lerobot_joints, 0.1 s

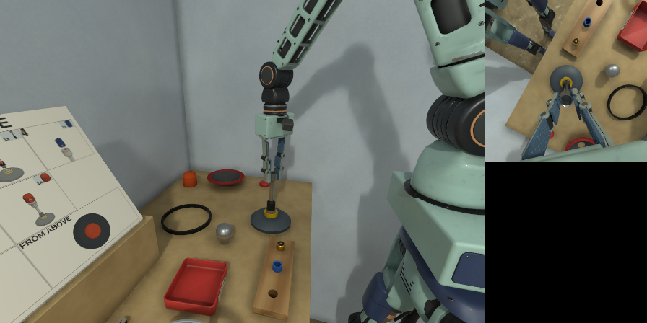R joints -2 22 -28 122 16 40 7, 397 -151 173, 0 0 -100, 69 73 0, 28. Torso joints 453. Base. Camera 315 494 455, 25 -90 -35, -97 -26 -1
{"j1.pos": -2.4, "j2.pos": 21.9, "j3.pos": -28.3, "j4.pos": 121.9, "j5.pos": 15.8, "j6.pos": 39.7, "j7.pos": 6.8, "grip.pos": 20, "t1.pos": 453.3, "forward.pos": 0.0, "left.pos": 0.0, "turn_left.pos": 0.0}

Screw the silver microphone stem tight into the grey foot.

{"j1.pos": -7.0, "j2.pos": 22.9, "j3.pos": -34.2, "j4.pos": 122.1, "j5.pos": 20.1, "j6.pos": 40.0, "j7.pos": 29.7, "grip.pos": 12, "t1.pos": 453.3, "forward.pos": -0.1, "left.pos": 0.0, "turn_left.pos": 0.0}
